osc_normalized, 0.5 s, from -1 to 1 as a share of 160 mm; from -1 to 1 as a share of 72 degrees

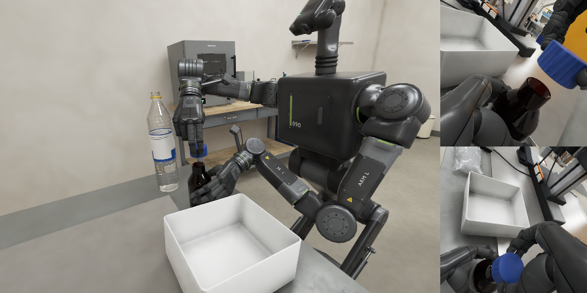R 466 -49 187, 0 0 -100, 51 86 0, 39, tips 15 16 124, 24 70 125, 7 70 125, -11 43 56, -22 42 51. L 479 -55 64, 83 -42 -37, -46 -89 0, 78, tips 15 -2 125, 21 -94 126, 4 -96 125, -12 -97 122, -28 -99 105. Camera 679 447 384, -46 -82 -35, -86 51 -5

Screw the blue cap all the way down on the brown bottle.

[-0.002, 0.001, 0.001, 0.000, 0.000, 0.000, 0.49, 0.000, 0.000, 0.000, 0.000, 0.000, 0.000, 0.000, 0.000, 0.000, 0.000, 0.000, 0.000, 0.000, 0.000, 0.000, 0.030, -0.013, -0.013, 0.000, 0.000, 0.000, -0.75, 0.000, 0.040, -0.005, 0.000, -0.015, -0.006, 0.000, 0.000, 0.000, 0.000, 0.000, 0.000, -0.003, 0.008, 0.007]
